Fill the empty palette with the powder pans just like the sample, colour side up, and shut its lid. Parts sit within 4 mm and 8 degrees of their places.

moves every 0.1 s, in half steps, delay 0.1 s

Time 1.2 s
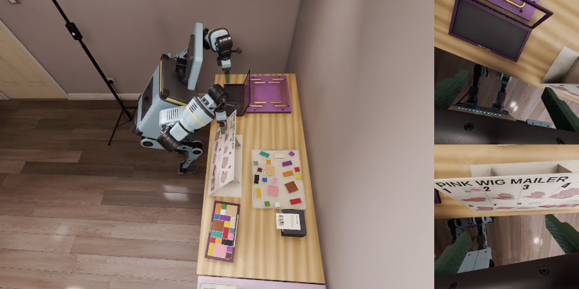C559 R488748428500600500511500401110e429729395 L496748515500600499511499401110e468730577

hold
R500496500 L500496500
R498488500e496488500 L498488500e496488500
R498476500e494474500 L496476500e494474500
R498466500e492460502 L496466500e492464498
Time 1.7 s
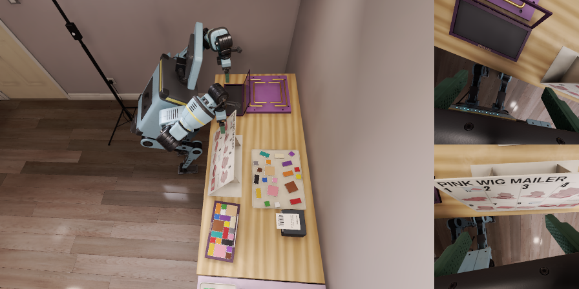C559 R488745428500600500511500401110e428726396 L496745515500600500511499401110e468727577

R498458500e492454504 L500458500e490460496
R498450500500500498500e494450506 L500448500500500498500e486454492
R500448500e494450508 L500448500e486454490
R500454500e496454506 L500454500e488458492
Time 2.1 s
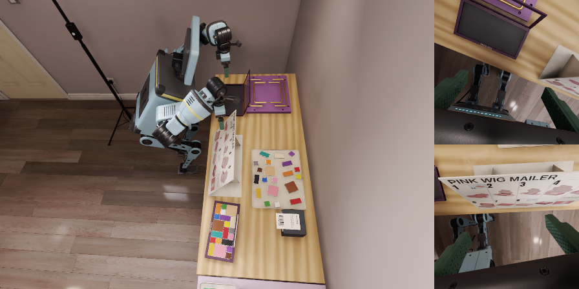C559 R488734427501600500511500401110e427716397 L496734515501600500511499401110e465718575

R500458500e498456504 L500460500e490460494
R502462500e498458502 L500462500e492460496
R500460500e498458504 L500460500e492460496
R500462500e496458504 L500460500e492460496
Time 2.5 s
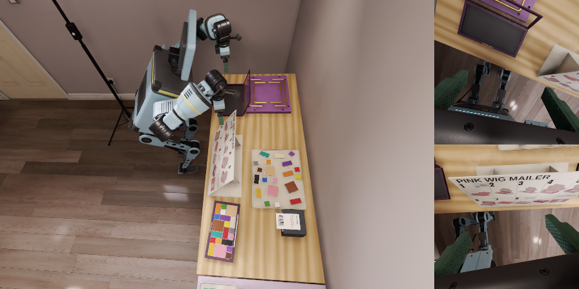C559 R488726427501600500511500401110e426707398 L496726515501600500511499401110e463709574

R500460500e496458504 L500460500e490460494
R500460500e498460504 L502462500e492460494
R500460500e498460504 L500460500e492460494
R500462500e498460502 L500462500e492460496
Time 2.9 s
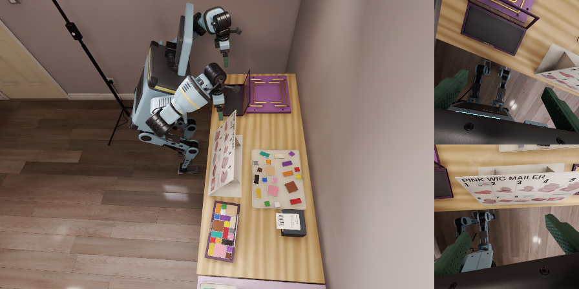C559 R488717427501600500511500401110e425698399 L496717515501600500511499401110e461700573

R500462500e498460502 L500460500e492460494
R500460500e498458502 L500460500e492460494
R500458500e498456504 L500458500e492458494
R500458500e498456504 L500458500e492458494
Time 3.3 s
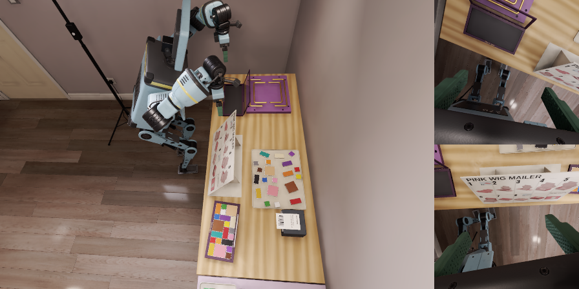C559 R488708427501600500511500401110e425689399 L496708515501600500511500401110e459692572

R500458500e498456504 L502458500e492460494
R502460500e498456502 L502460500e492460494
R502464500e498456502 L502464500e494460498
R502472500e498460498 L502472500e498462502
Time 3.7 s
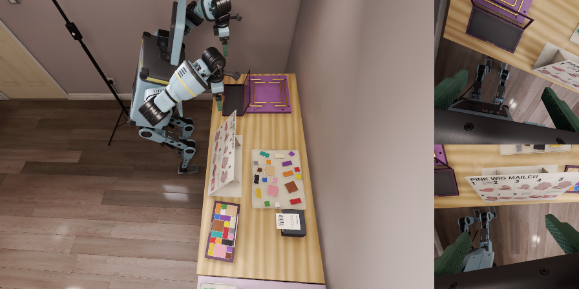C559 R488699427501600500511500401110e424679400 L496699515501600500511499401110e458683571

R502482500e500470496 L502484500500500502500e500472504
R504494500500500502500 L504496500
hold
R500500500
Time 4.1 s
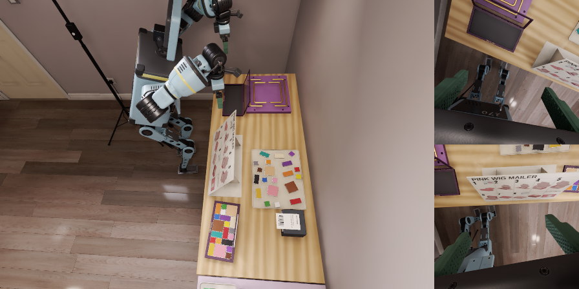C559 R489698428500600500511500401110e425675400 L497698515500600500511500401110e458680571

hold
hold
E499500
E484504
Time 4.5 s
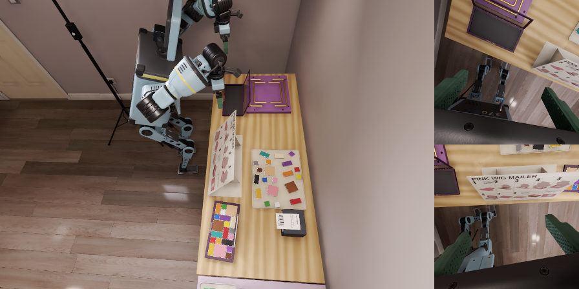C559 R488697428500600500511500401110e425675400 L496698515500600500511500401110e458680571

E456512
E422522
E393530
E378534
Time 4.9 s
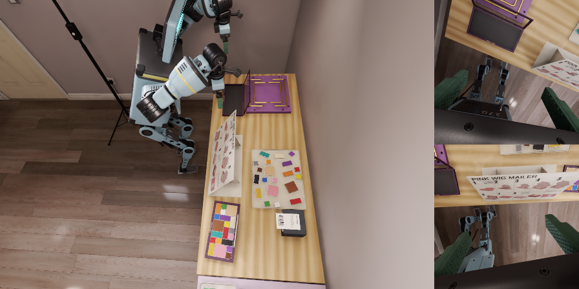C559 R488697428500600500511500401110e425675400 L496698515500600500511500401110e458680571

E381533
E401527
E435517
hold
